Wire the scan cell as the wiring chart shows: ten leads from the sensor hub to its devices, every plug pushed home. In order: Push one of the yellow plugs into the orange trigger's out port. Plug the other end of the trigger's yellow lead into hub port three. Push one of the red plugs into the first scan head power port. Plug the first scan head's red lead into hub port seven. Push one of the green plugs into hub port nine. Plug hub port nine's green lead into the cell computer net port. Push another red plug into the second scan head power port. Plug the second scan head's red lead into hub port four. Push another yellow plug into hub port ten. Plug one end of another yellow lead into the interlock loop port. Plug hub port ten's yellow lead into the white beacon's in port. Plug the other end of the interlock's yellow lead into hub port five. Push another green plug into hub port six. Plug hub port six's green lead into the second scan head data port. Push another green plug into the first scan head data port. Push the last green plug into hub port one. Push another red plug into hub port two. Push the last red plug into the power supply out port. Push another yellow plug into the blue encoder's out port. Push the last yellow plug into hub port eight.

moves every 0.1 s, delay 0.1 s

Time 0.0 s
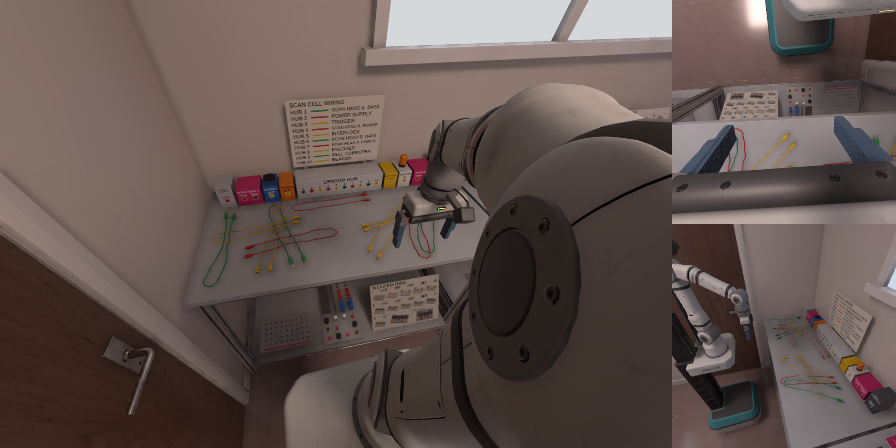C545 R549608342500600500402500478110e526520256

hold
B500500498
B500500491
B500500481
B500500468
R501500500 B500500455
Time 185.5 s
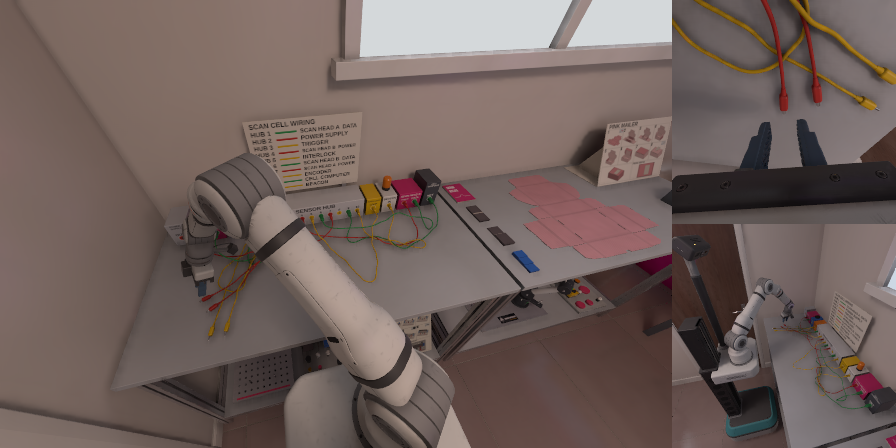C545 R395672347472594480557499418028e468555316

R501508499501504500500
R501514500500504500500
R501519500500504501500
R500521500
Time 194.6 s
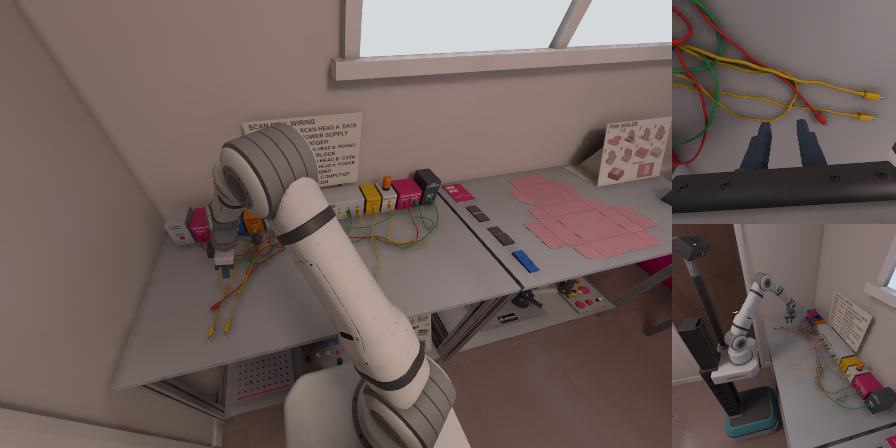C545 R413664354474596491535501406028e479545314

R484508470495475508500
R485510472494476508500
R488511477494481507500
R492512484496489505500
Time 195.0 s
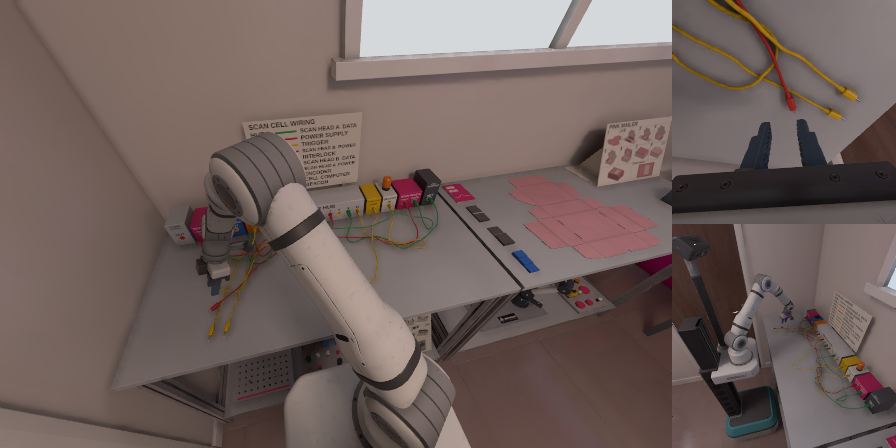C545 R406669342470591473566500425028e474549316

R495509491497496503500
R498505496
hold
hold
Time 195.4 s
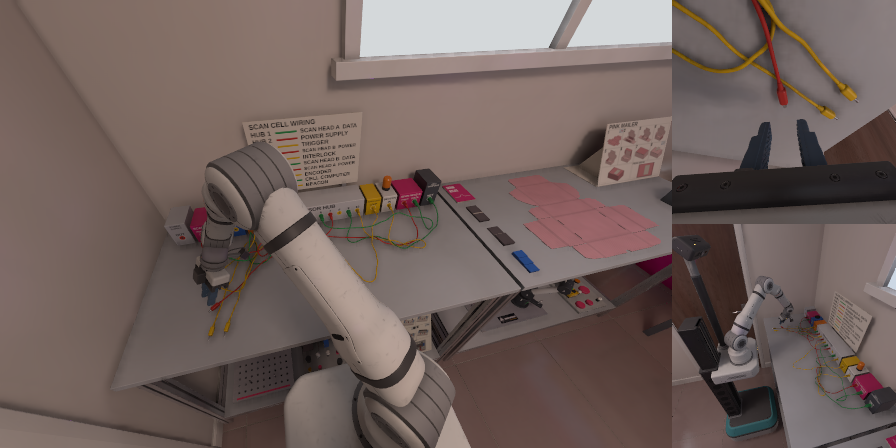C545 R404672338468589468570500429028e472551317

hold
R502502501500497500500
R503506501500495500500
R502512501501495500500
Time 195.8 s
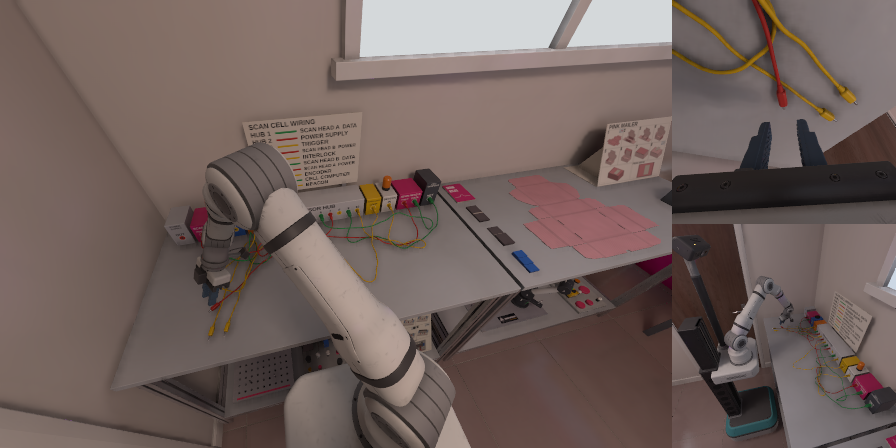C545 R405673339469589467573500432028e472552318

R501517501501496500500
R501518501
R501518501
R500513500
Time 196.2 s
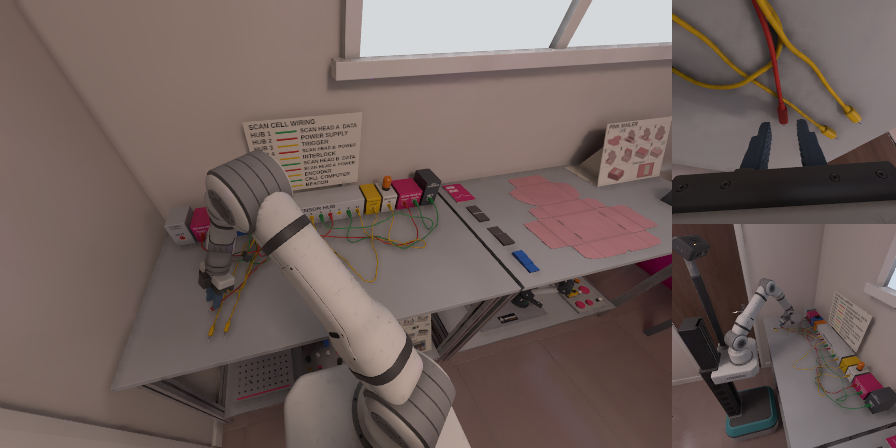C545 R406681339471589466575500434028e469557320

R500508499
R500503500
hold
hold
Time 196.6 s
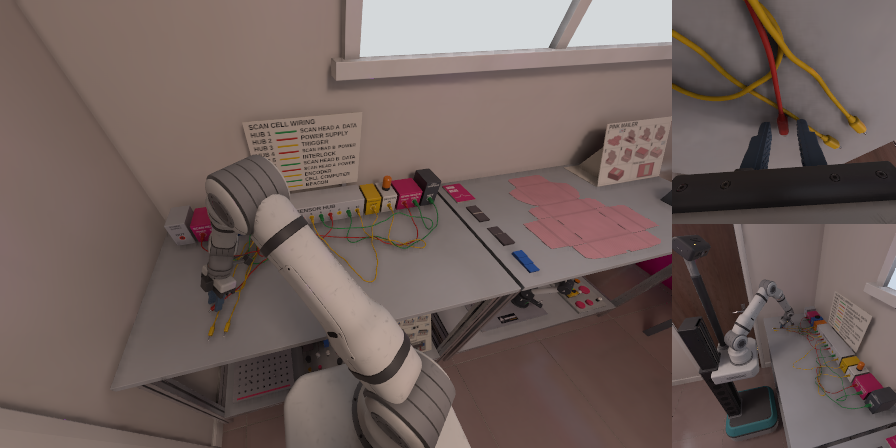C545 R406683339471590466575500434028e468558321

R500499500500500500472
hold
hold
hold
hold
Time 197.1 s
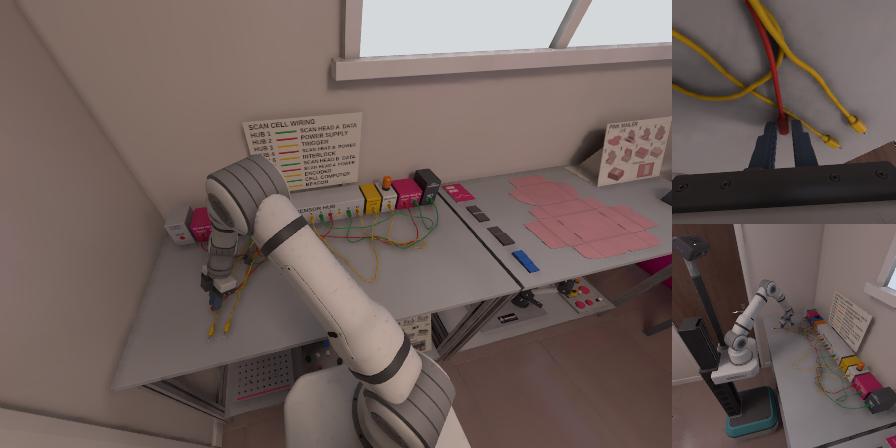C545 R405683339471590466575500434012e468558321

hold
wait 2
R499490501
R496479503501501499500
R491472509503508495500
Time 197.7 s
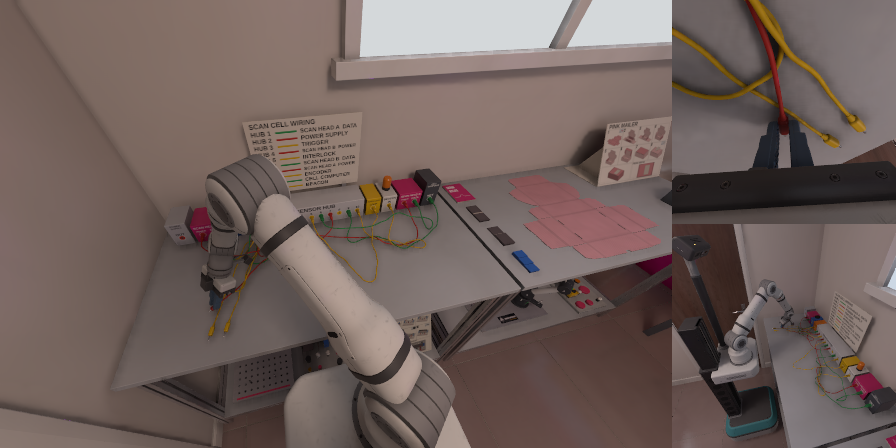C545 R405680340471590467575500434011e470556319

R487472513503516492500
R484477515502521491500
R484483517501523491500
R483487518499525491500
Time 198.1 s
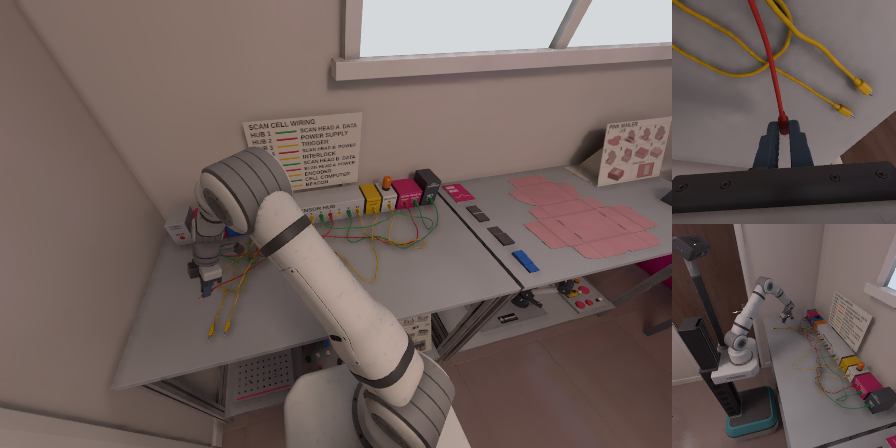C545 R399669345474594477557495418011e469553316

R483489518498526492500
R482491519497527493500
R481493519496527493500
R480494520495528495500
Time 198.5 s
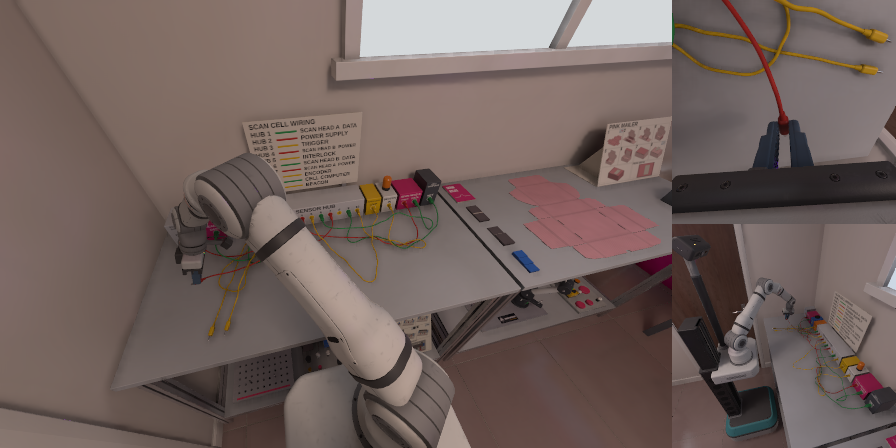C545 R391665354477596483520487403011e466558317

R480495521495529497500
R480496522494529499500
R480498522494530501500
R479499522495530503500
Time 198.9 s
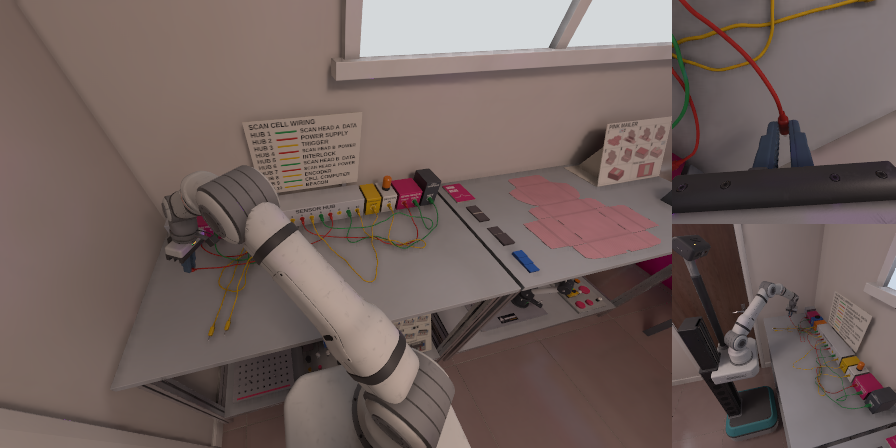C545 R383663363475595485477478405011e463565321

R479500522496530505500
R478501523497531507500
R478502524498532508500
R479503524500531509500
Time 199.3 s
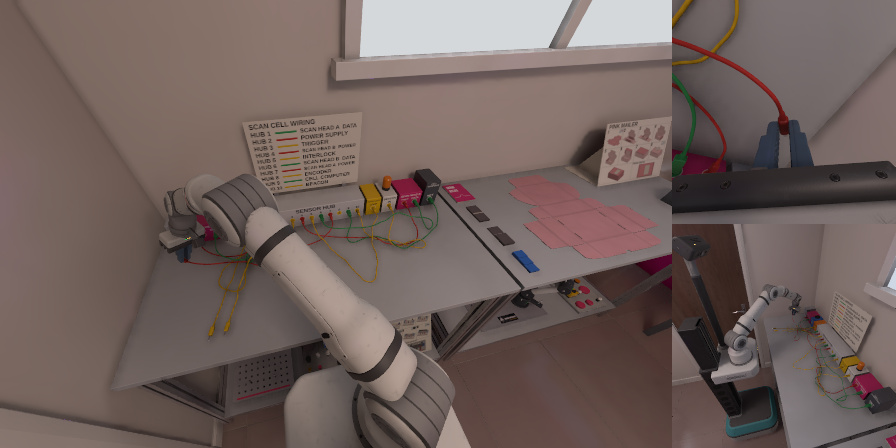C545 R373663373462592494439470427011e461570324

R479504523503531510500
R480505522504529509500
R481505520505527508500
R484506518506523507500
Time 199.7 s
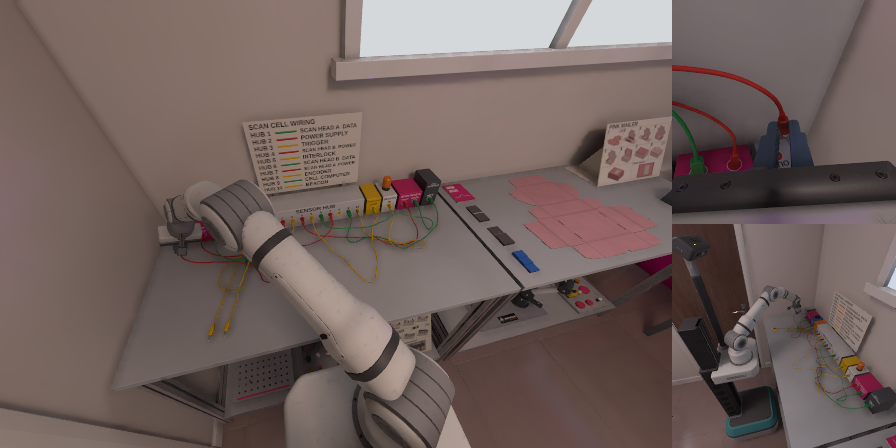C545 R365665383452586516417462458011e458573323

R486508517506519506500
R485510518507515505500
R485514519508511504500
R489515516506506502500
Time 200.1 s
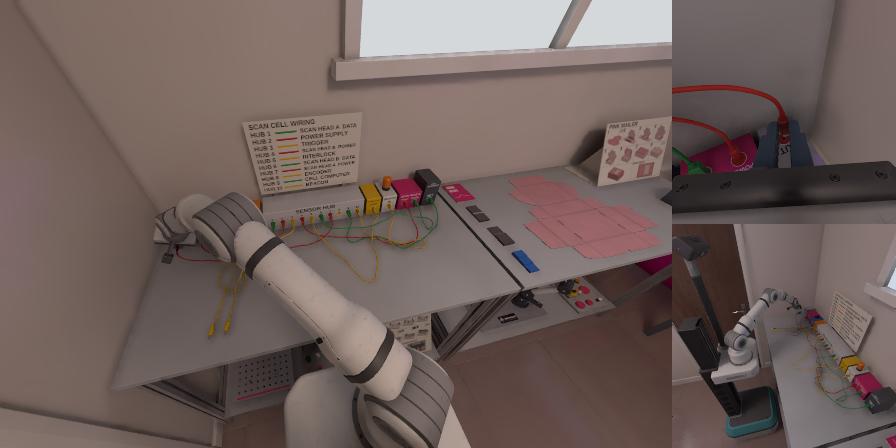C545 R357670392452579538412458478011e453581322

R493514512503502501500
R497508506502501501500
hold
hold
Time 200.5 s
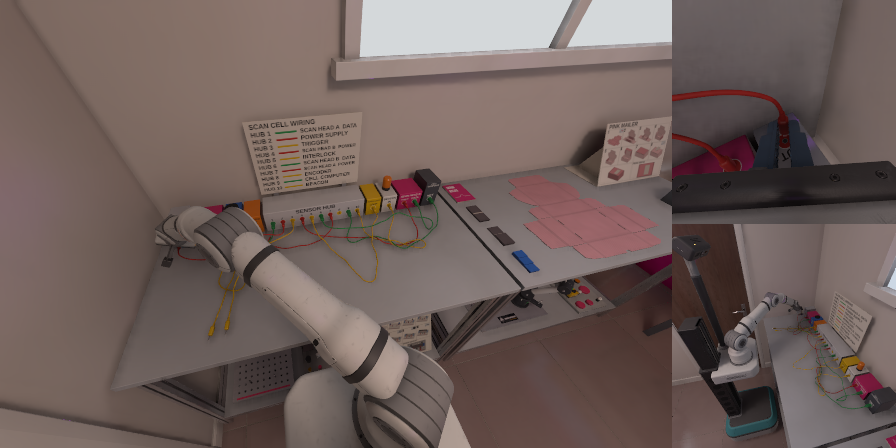C545 R355674395452577542412457479011e451586323

R500499500
hold
hold
R500500504
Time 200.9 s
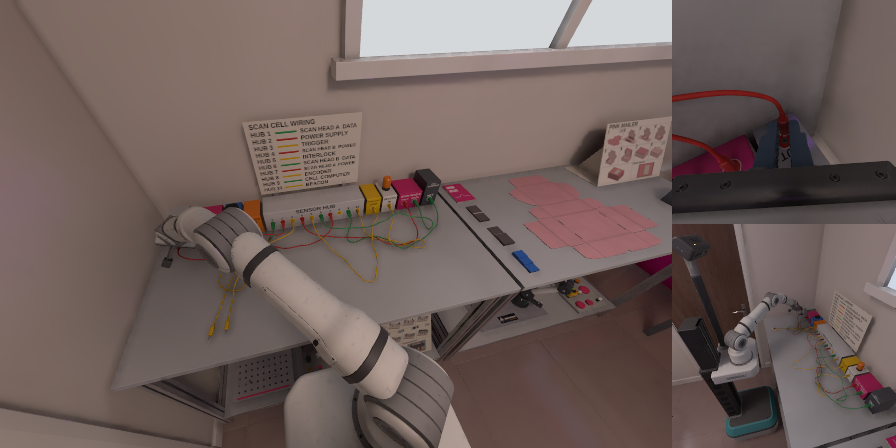C545 R355674395452577542412457479011e451586323

R499501508499500499500
R498502509
R498501508
R499500507
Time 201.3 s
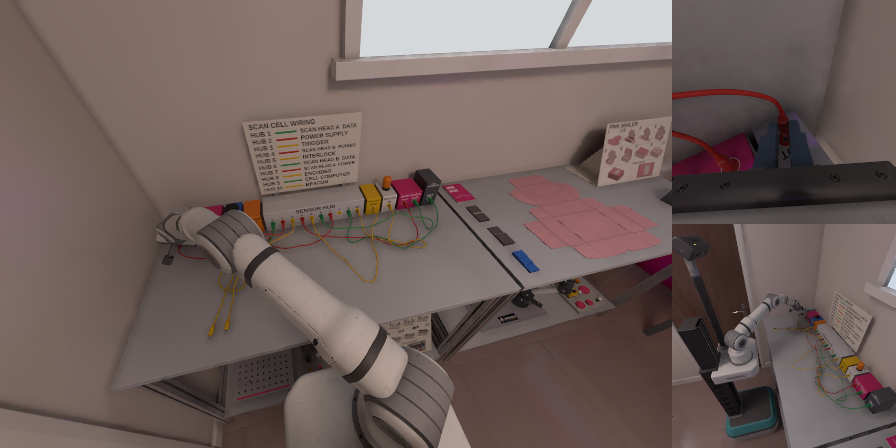C545 R355675398453578541412458479011e451590325

R499500508
R498499508
R498500508
R498500510
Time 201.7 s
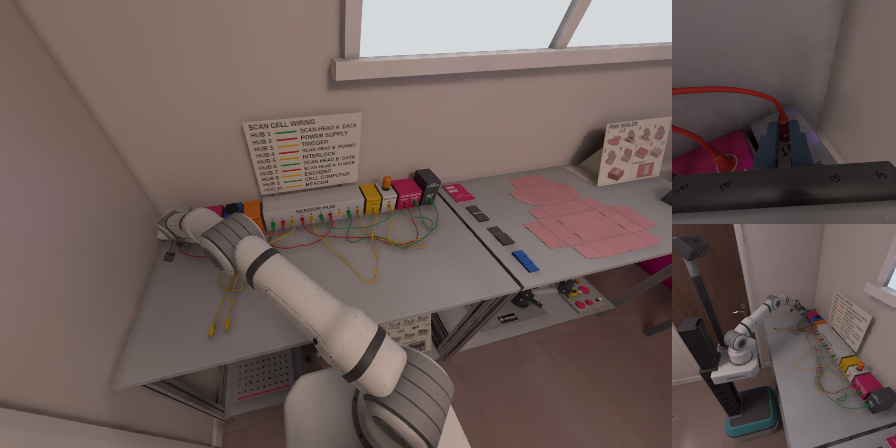C545 R354675401453578541412458479011e451593327

R497500512
R497500512502501501500
R498500507
R499500503
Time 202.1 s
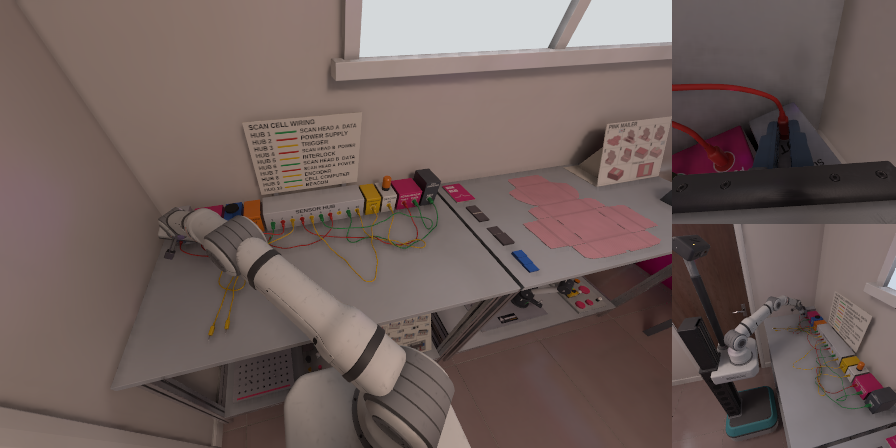C545 R353675402453579540412458479011e450595328

R500500499
R501500498
hold
hold
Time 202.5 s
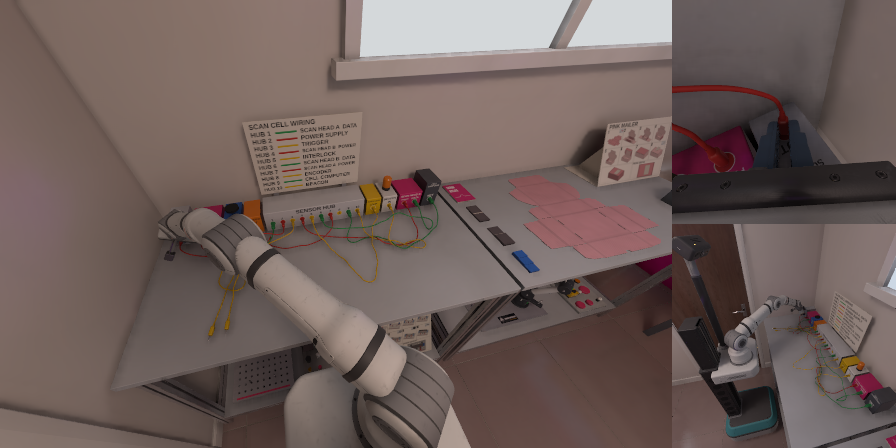C545 R354675402453577542412458479011e451593326

R501500498500500500517
hold
hold
hold
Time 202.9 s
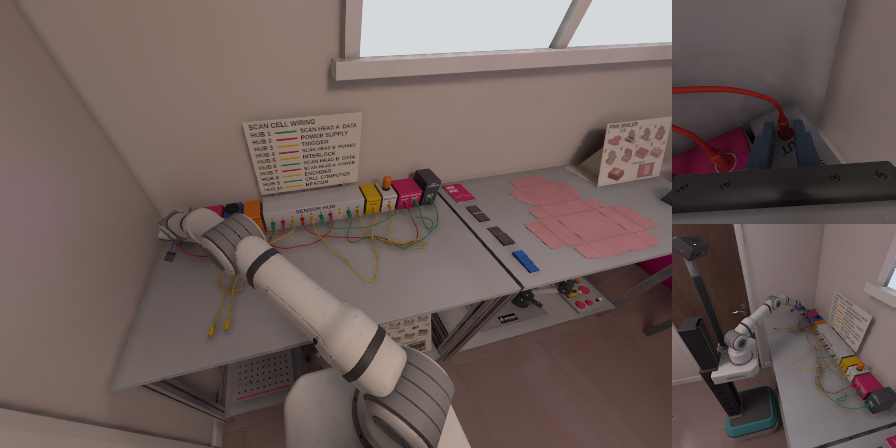C545 R354675401453577542412458479028e451592326

R500499499
R505492497
R510484494
R514481490500495499500
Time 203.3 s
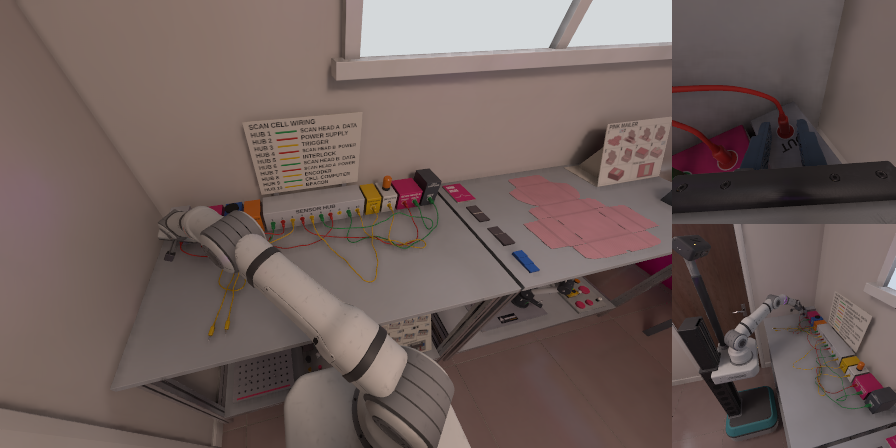C545 R356672400452577542412457479028e452587325

R516485487499490498500
R514489486499487498500
R512491486500486498500
R511493486500485497500
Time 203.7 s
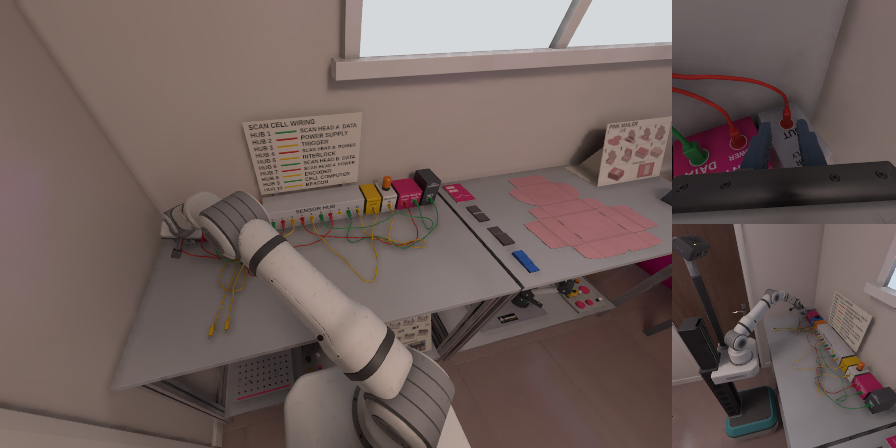C545 R362666394448579533416460464028e457576325

R512494485500483497500
R513495483500481497500
R514494481500479497500
R515494479501477496500
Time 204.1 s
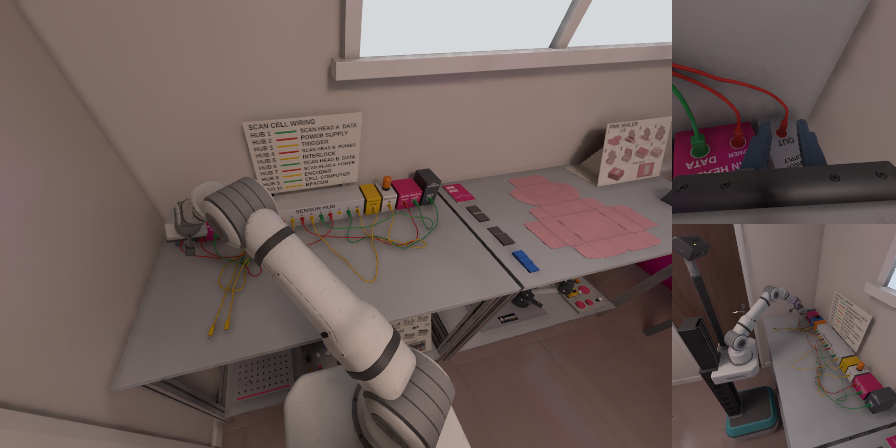C545 R368664387445581519427464442028e462569325

R517495476502474496500
R517496474502472496500
R518497473502471496500
R519498473502470496500
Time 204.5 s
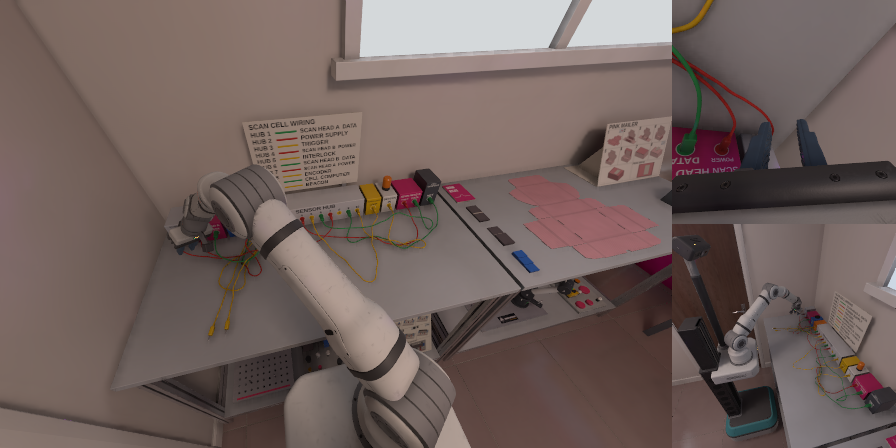C545 R375662376446584499454470417028e466563324

R519499472503469496500
R518499472504469496500
R518500471504469497500
R518500471504469498500
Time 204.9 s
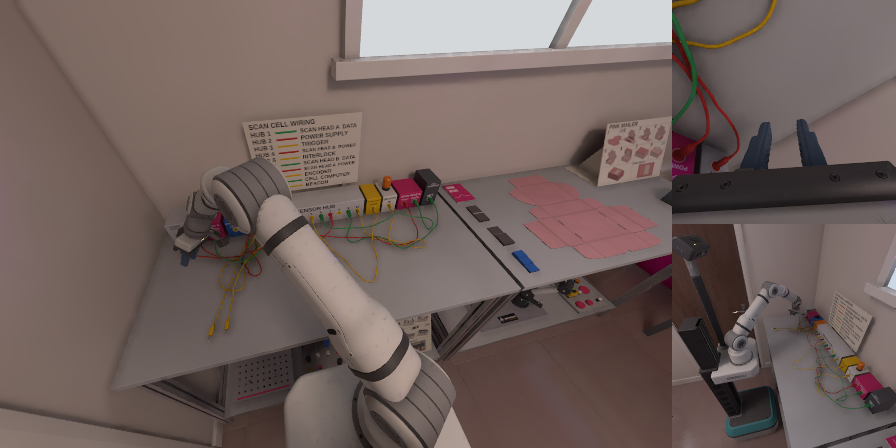C545 R383662364455587481495476403028e468560323

R518501472504470498500
R518501472505470498500
R518502472505470499500
R517502472504470500500
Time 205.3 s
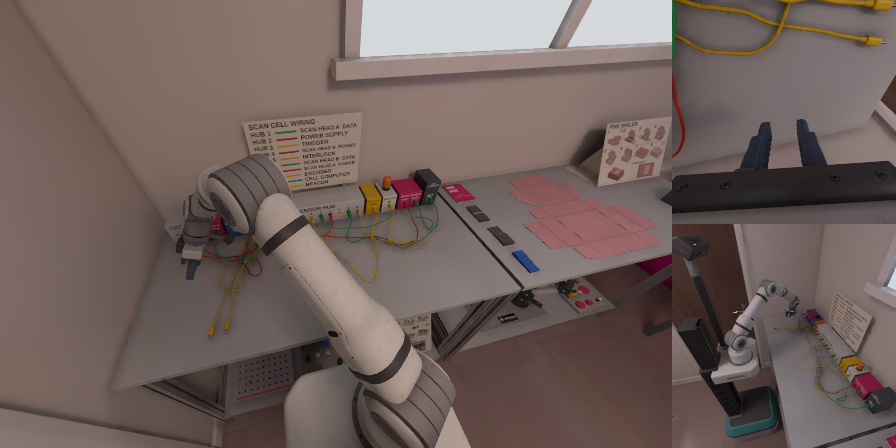C545 R391662352468590470538483409028e469557320

R517503472504470500500
R517504473505470501500
R517504473505470501500
R516503473504470502500
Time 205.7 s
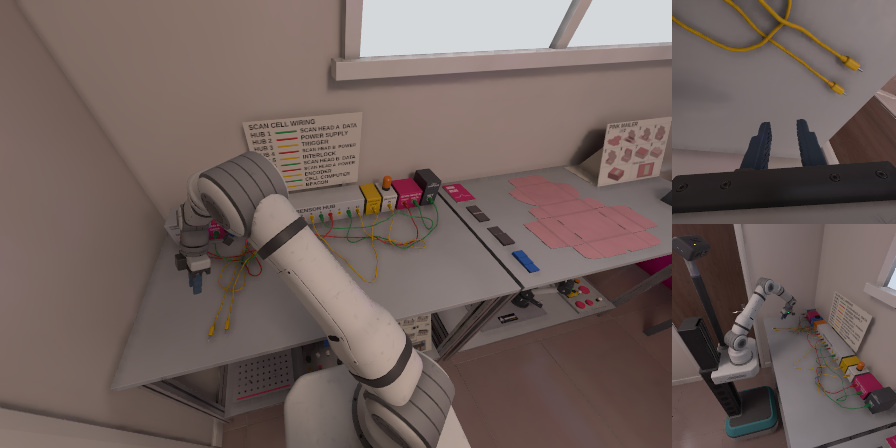C545 R398664340482592465575489434028e468554315

R515505473504470502500
R515506473504470503500
R515507474503470503500
R515508476502471503500
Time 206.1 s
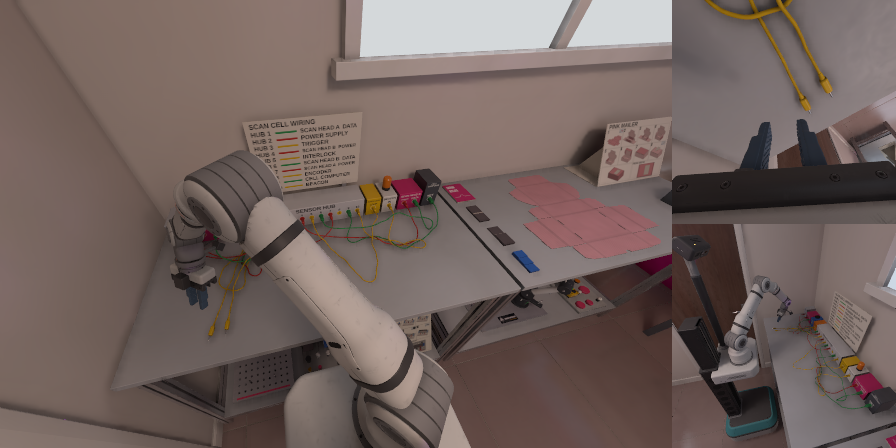C545 R405666328495593465596496474028e467551310

R513509479502474503500
R510510484501483502500
R507511489501492501500
R503508495
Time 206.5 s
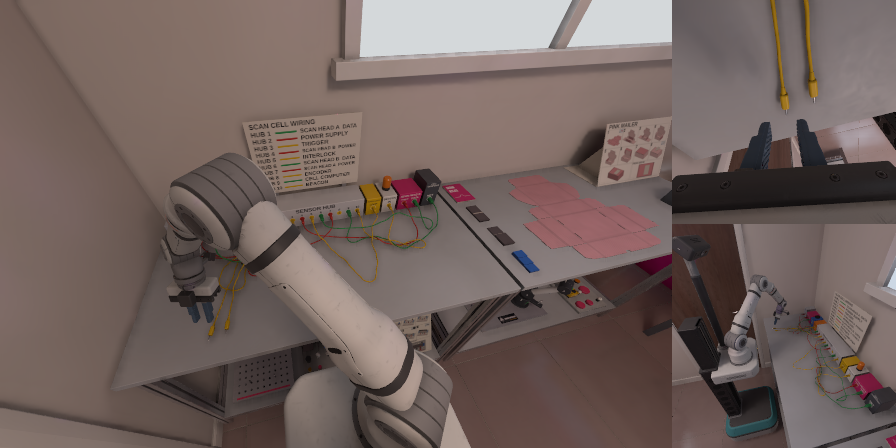C545 R409671321501594466600499501028e466551307

hold
hold
R500503500
R500508499499499501500
R500515499
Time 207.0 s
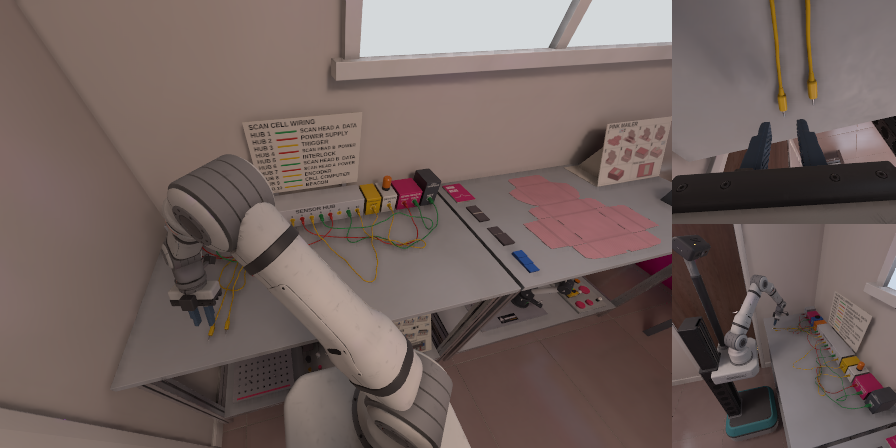C545 R409673320501594466600499501028e465552307

R500520500
R500521500
R500519500
R500514500
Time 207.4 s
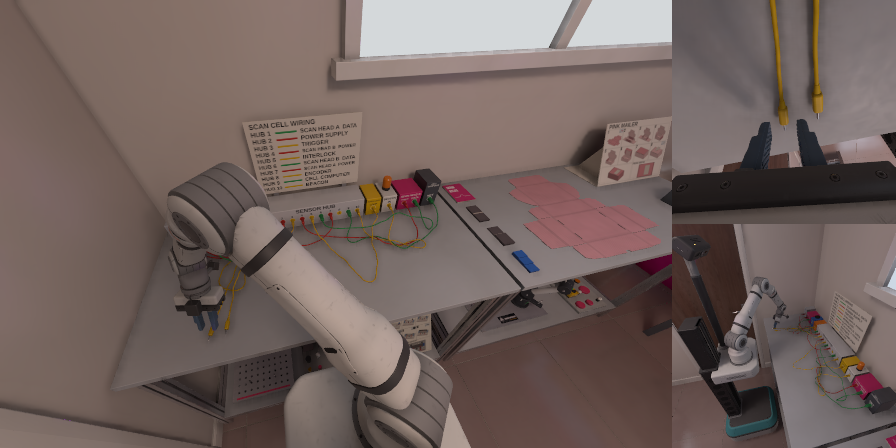C545 R410681320501594465600500502028e462556309

R500509500
hold
hold
R500500499500500500472
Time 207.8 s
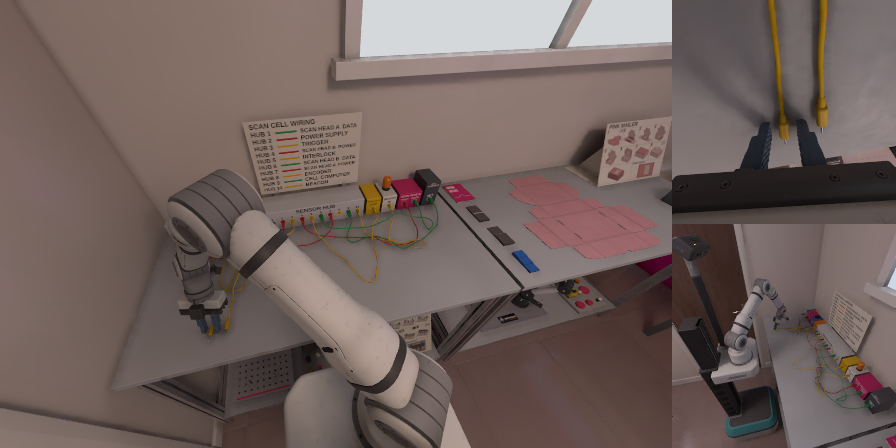C545 R410684320501594465600500502028e461558310

hold
R500500500
hold
hold
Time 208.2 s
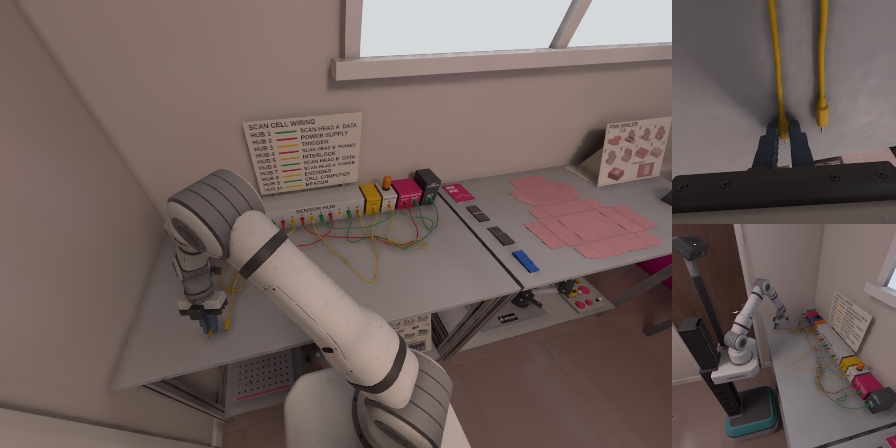C545 R409684320501594465600500502011e461558310

hold
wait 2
R500488502
R500477506500502500500
R499472515500511500500
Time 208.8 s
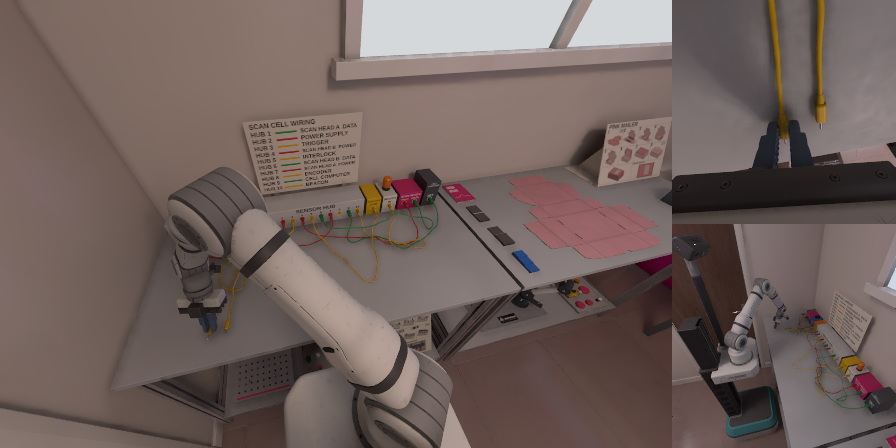C545 R409679321500594465600500501011e463555309

R499473522500521500500
R498478526500528500500
R499483526500531500500
R498488526499532500500
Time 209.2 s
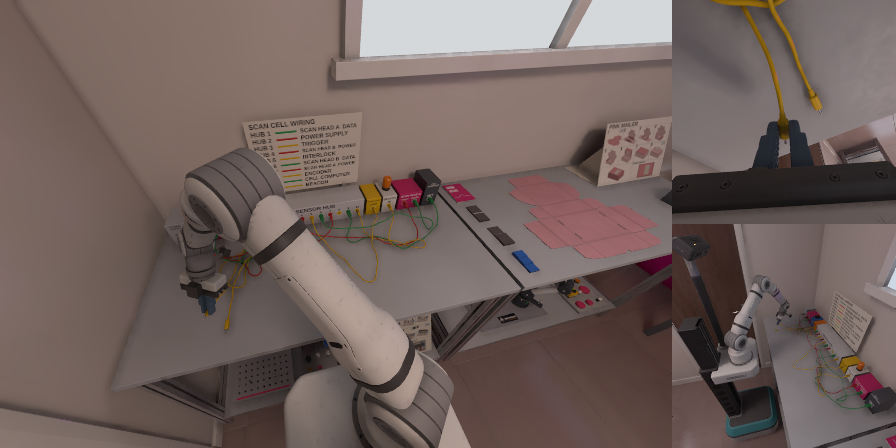C545 R409670332487594468593500463011e470550312

R498490526500532500500
R499492526500532500500
R499493526500531500500
R498495527500531501500
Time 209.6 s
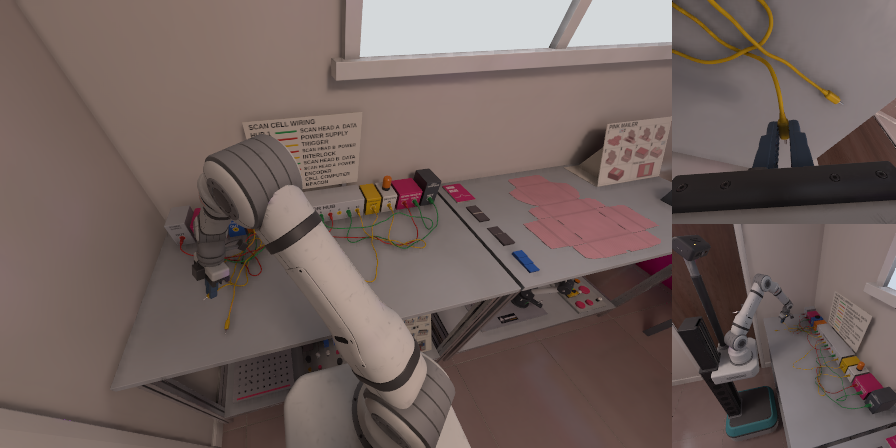C545 R408666343473594477565500424011e476547314

R498496528500531500500
R498496527500532500500
R498497527500532500500
R498498527500531500500
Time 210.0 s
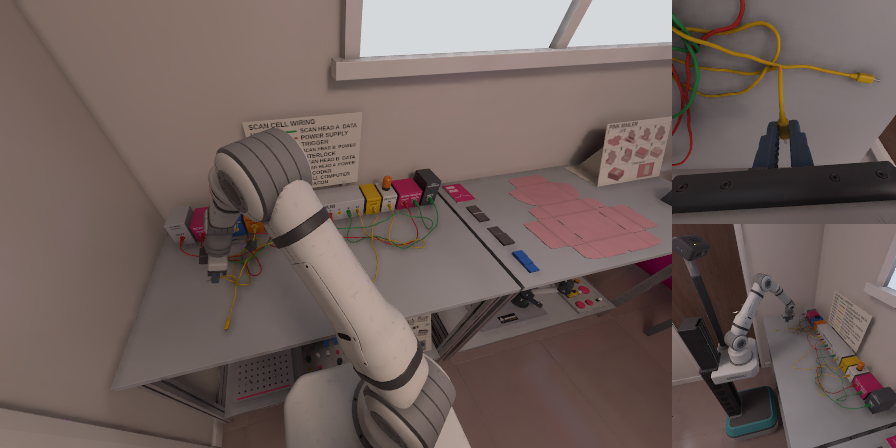C545 R407665355465593491522499403011e478546315

R498499527500530500500
R499500526501529500500
R499500525501529500500
R498500524500528501500
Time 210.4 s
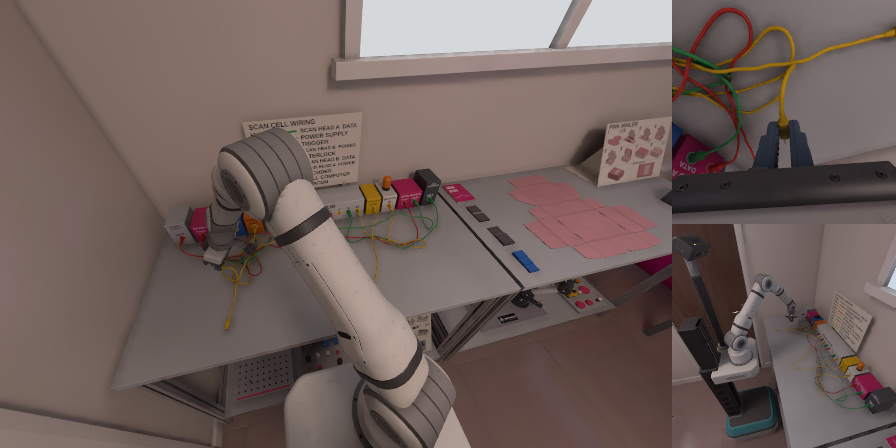C545 R406664368465593509473500404011e478546316

R498501524500526501500
R499502523500525500500
R499501522500524500500
R498502522500524500500
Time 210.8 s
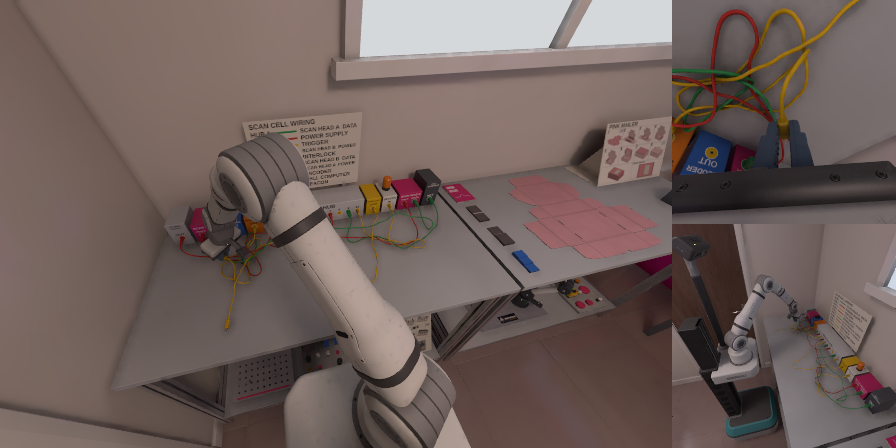C545 R406665377469593520444499417011e476549318

R498503523501524500500
R498504524501524500500
R499504524500525500500
R499506527500527500500
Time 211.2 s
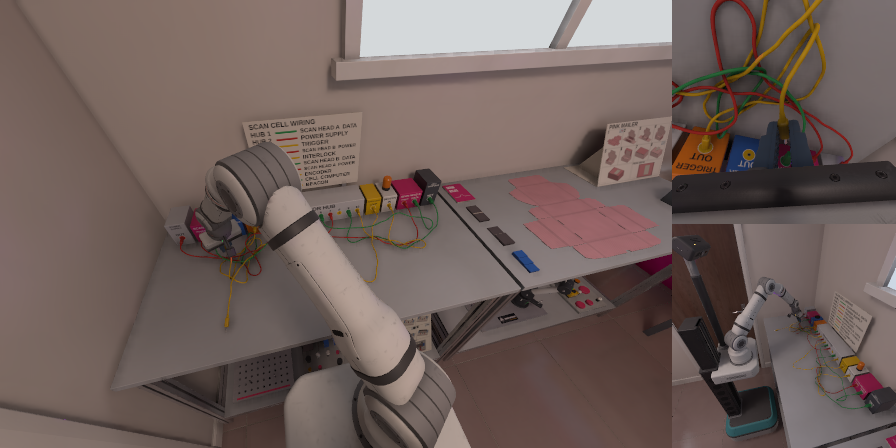C545 R405667387478593529418499443011e472554321

R498508530500528500500
R496513535501524500500
R496517536501518500500
R498517528500510500500
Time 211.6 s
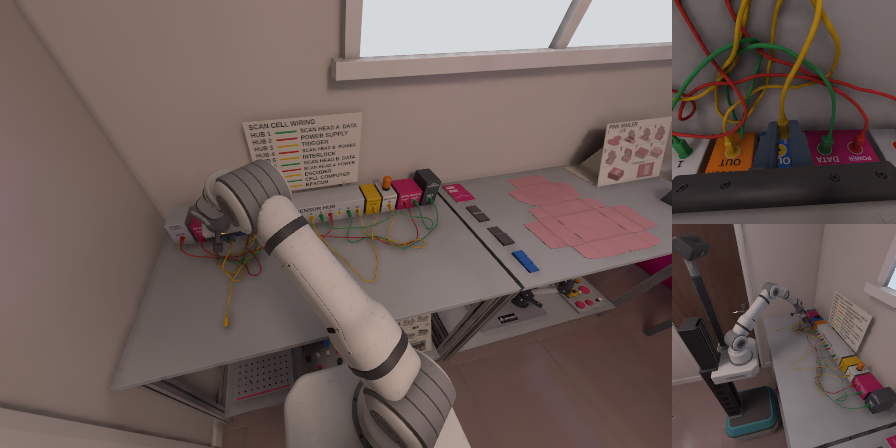C545 R403672401490593535403499474011e467567328

R498514517
R499508507
hold
hold
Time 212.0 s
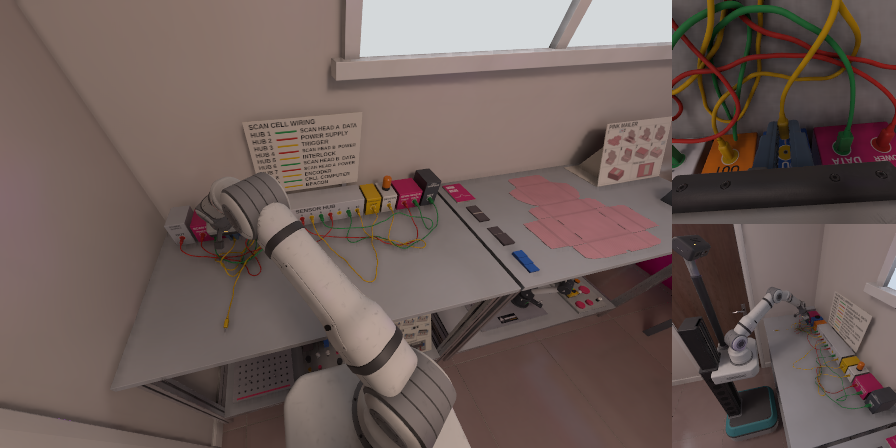C545 R403676406491593535403499477011e465572331

hold
R500499505
R499498509501500500500
R499499510
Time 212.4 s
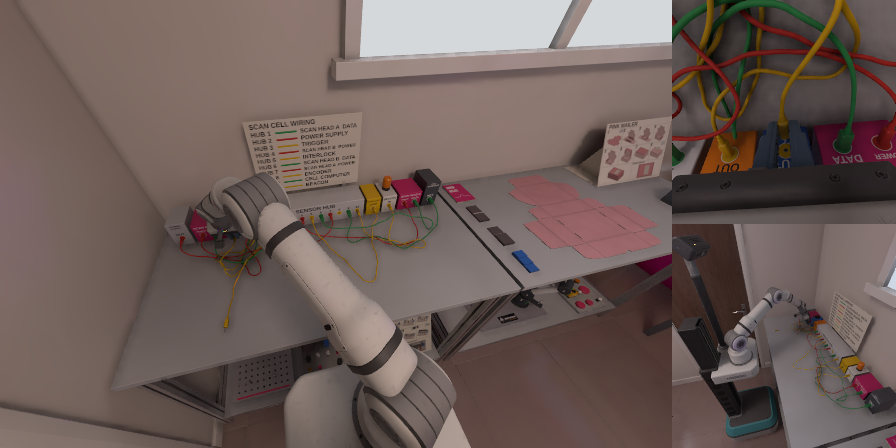C545 R403676408491593536403499477011e465573331

R499500508
R499500507
R498499508
R498499509
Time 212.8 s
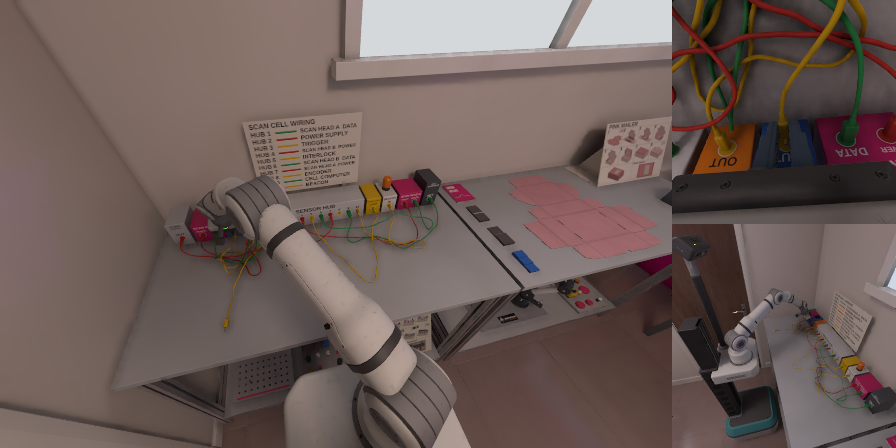C545 R402676411491593536403499477011e465575333

R498499511
R497500512
R497500513
hold
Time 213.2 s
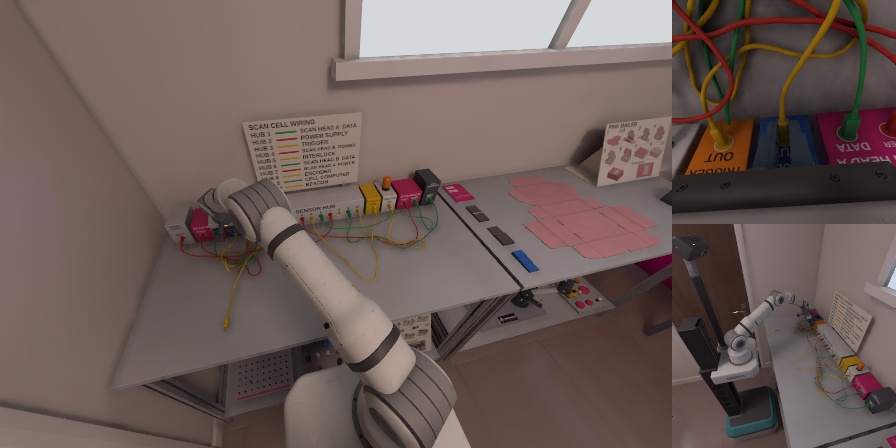C545 R401676414492594534403500477011e464579335

hold
R500500504
R501500500
R501500499
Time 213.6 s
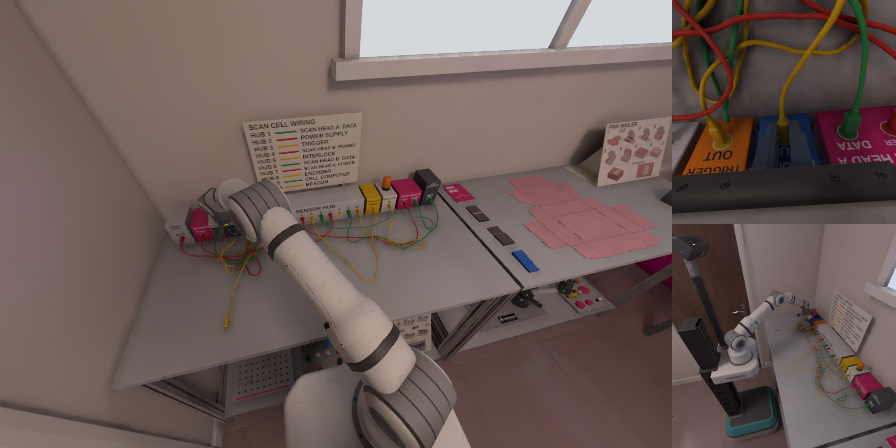C545 R401676413491593535403499477011e465578334

hold
hold
R501499499500500499517
hold
hold
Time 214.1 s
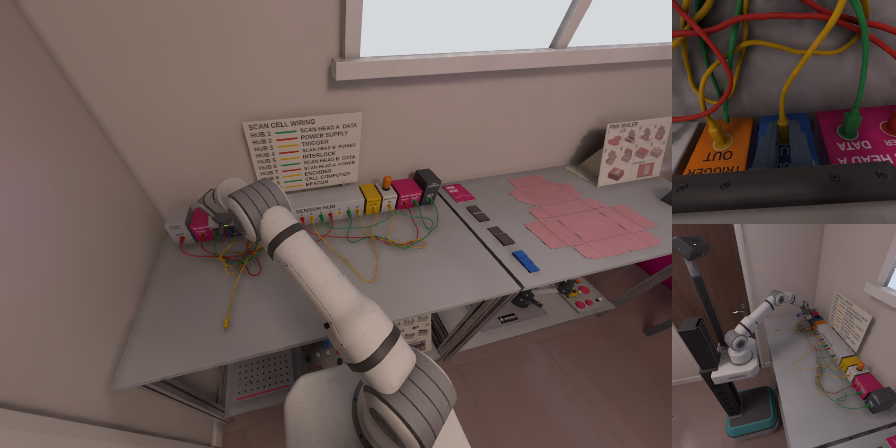C545 R402676413491593536403500477011e465577334

hold
R500500499
hold
R500495497
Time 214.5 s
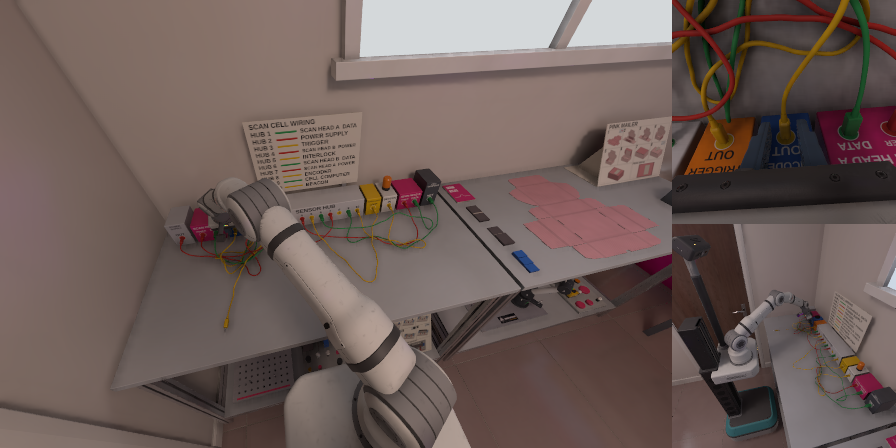C545 R402676413491593536403500477028e465577334

R501485493
R503478485500494500500
R505477477500484500500
R506481473500476500500
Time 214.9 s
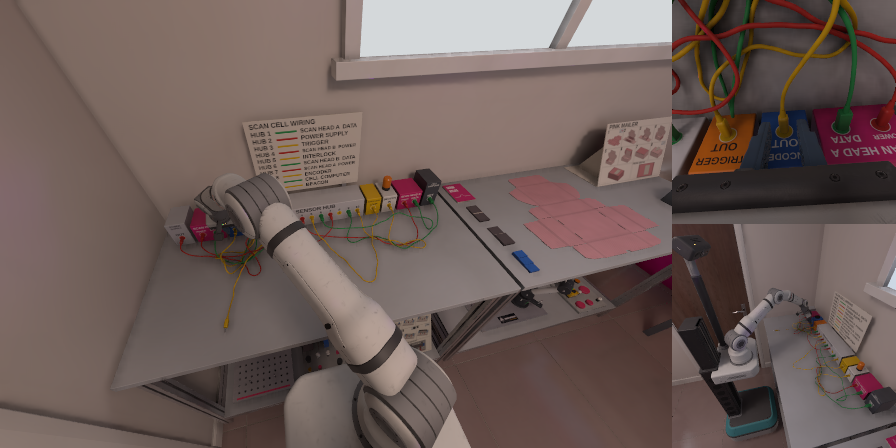C545 R402670408489593535405500470028e468567330

R506486472500474500500
R506491473499474500500
R505493474499474500500
R505495475499475500500
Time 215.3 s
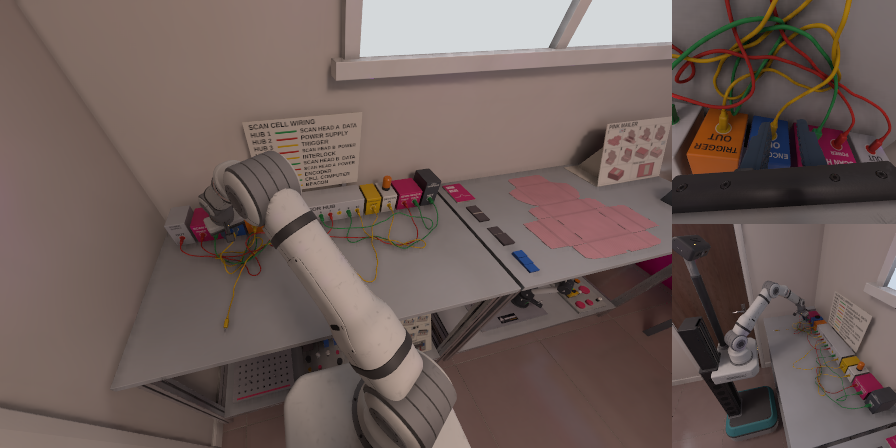C545 R405664395475593527426500433028e474556325

R505496475500475499500
R504496476500475499500
R504497475499475500500
R505497475499474500500
